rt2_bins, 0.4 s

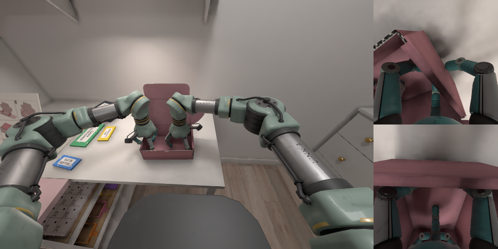R 514 55 18, -1 1 -100, -91 42 1, 74, tips 0 -44 147, 39 22 147, -40 22 147. L 503 209 25, 0 0 -100, -6 100 0, 35, tips 0 28 134, 21 -12 132, -21 -12 132. Base. Camera 108 5 518, 75 3 -67, 5 -100 0

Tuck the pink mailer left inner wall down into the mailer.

0 128 128 128 128 128 128 107 128 128 128 128 128 128 129 128 128 127 127 169 128 128 128 182 128 127 127 128 128 128 128 128 128 128 128 128
